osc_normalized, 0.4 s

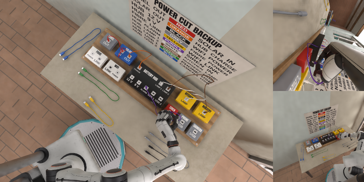R 737 -17 95, 81 46 -37, -49 87 1, 0, tips 25 52 154, 26 78 157, 10 63 90, -14 61 81, -31 59 73. Base. Camera 529 49 1277, 7 13 -99, 86 -51 0

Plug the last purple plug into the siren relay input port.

[0.003, -0.001, -0.071, 0.007, -0.021, 0.001, 1.00, 0.000, 0.000, 0.000, 0.000, 0.000, 0.000, 0.000, 0.000, 0.000, 0.000, 0.000, 0.000, 0.000, 0.000, 0.000, 0.000, 0.000, 0.000]
